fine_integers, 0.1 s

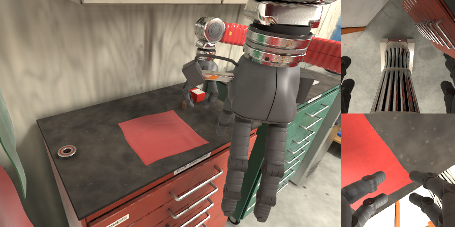R 446 -434 118, -1 15 -99, -100 -9 0, 32, tips 18 -24 147, 18 24 146, -18 24 146, -18 -24 146. L 399 -5 266, 0 0 -100, 0 -100 0, 126, tips 18 74 147, 18 -74 147, -18 -74 147, -18 74 147. Camera 477 235 479, 8 -84 -53, -99 -14 7
44585,-43397,11847,-22369,20507,1600,3203,1842,-2431,14686,1842,2373,14635,-1842,2374,14635,-1842,-2373,14634,39907,-518,26575,31415,2,-16,12610,1842,7402,14656,1842,-7409,14653,-1842,-7409,14653,-1842,7410,14652

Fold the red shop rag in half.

46452,-42175,12001,-24613,18192,1045,3206,1842,-2463,14706,1842,2400,14604,-1842,2400,14604,-1842,-2399,14604,39913,-520,26613,31411,2,-6,12610,1842,7402,14656,1842,-7409,14653,-1842,-7409,14653,-1842,7410,14652
